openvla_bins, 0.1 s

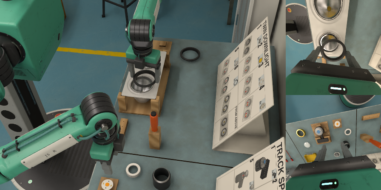R -86 177 975, 6 66 74, 19 -74 64, 50. L 8 -68 1314, 7 67 74, 93 23 -29, 86. Base. Camera 1868, -6 -67 -74

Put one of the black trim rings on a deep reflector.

128 128 128 128 128 128 115 126 128 132 128 128 128 185 128 128 128
